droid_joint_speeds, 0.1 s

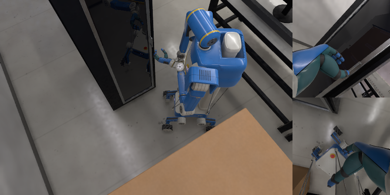R joints 1 52 -80 84 -102 15 -82, 146 -180 555, -9 91 -40, 0 -40 -91, 96, tips 15 -12 123, 21 106 124, 4 106 125. L joints 8 16 -75 124 -63 -54 155, 346 -162 1012, 38 -93 0, -93 -38 0, 35, tips 15 -22 124, 21 -72 125, 4 -72 125. Torso joints 652. Base. Camera 309 852 2457, 7 -39 -92, -100 -5 -6

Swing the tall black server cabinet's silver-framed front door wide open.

[0.01, 0.00, -0.01, -0.02, 0.12, -0.01, -0.11, 0.00, 0.000, 0.000, 0.000, 0.000, 0.000, 0.000, 0.000, 0.000, 0.000, 0.01, -0.02, 0.00, -0.03, 0.01, 0.00, -0.01, 0.64, 0.000, 0.000, 0.000, 0.000, 0.000, 0.000, 0.000, 0.000, 0.000, 0.000, 0.056, 0.039, 0.01]
